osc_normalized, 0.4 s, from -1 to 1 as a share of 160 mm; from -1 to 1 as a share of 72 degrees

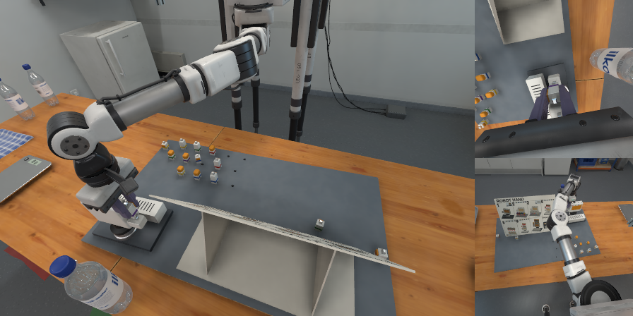R 913 -68 163, -1 0 -100, 99 13 -1, 21. Base. Camera 1057 318 591, -63 -34 -70, -41 91 -8

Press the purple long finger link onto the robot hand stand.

[-0.002, 0.000, -0.091, 0.000, 0.000, 0.007, 0.99, 0.000, 0.000, 0.000]
